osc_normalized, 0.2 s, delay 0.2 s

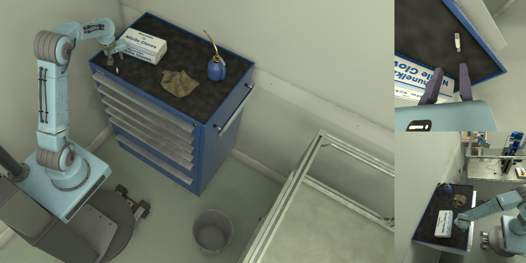R 562 155 1020, 9 3 -100, -83 55 -6, 34. Base. Camera -134 -741 2095, 46 27 -85, 55 -84 2

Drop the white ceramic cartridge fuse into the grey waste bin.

[-0.013, -0.008, -0.002, 0.001, 0.021, -0.004, 0.06, 0.000, 0.000, 0.000]
